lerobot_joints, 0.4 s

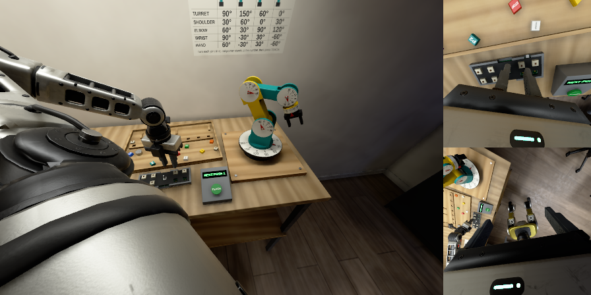R joints 156 -5 -140 47 -12 111 -146, 402 -40 536, 0 0 -100, 0 -100 0, 110. L joints 45 114 -75 129 86 -58 52, 216 442 73, -1 0 -100, 55 -84 0, 28. Torso joints 464. Base. Head 45 43. Camera 99 59 482, 52 52 -68, 71 -71 0
{"right_j1.pos": 156.3, "right_j2.pos": -4.9, "right_j3.pos": -140.1, "right_j4.pos": 46.8, "right_j5.pos": -12.3, "right_j6.pos": 111.2, "right_j7.pos": -145.8, "right_grip.pos": 100, "left_j1.pos": 44.8, "left_j2.pos": 114.2, "left_j3.pos": -75.2, "left_j4.pos": 129.4, "left_j5.pos": 86.2, "left_j6.pos": -58.3, "left_j7.pos": 52.0, "left_grip.pos": 26, "t1.pos": 464.0, "forward.pos": 0.0, "left.pos": 0.0, "turn_left.pos": 0.0, "pan.pos": 45.0, "tilt.pos": 43.0}

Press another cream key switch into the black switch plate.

{"right_j1.pos": 156.3, "right_j2.pos": -4.8, "right_j3.pos": -140.1, "right_j4.pos": 46.9, "right_j5.pos": -12.3, "right_j6.pos": 111.2, "right_j7.pos": -145.8, "right_grip.pos": 100, "left_j1.pos": 45.8, "left_j2.pos": 91.5, "left_j3.pos": -61.6, "left_j4.pos": 112.9, "left_j5.pos": 84.8, "left_j6.pos": -75.2, "left_j7.pos": 23.3, "left_grip.pos": 26, "t1.pos": 464.0, "forward.pos": -0.1, "left.pos": 0.0, "turn_left.pos": 0.0, "pan.pos": 44.9, "tilt.pos": 43.0}
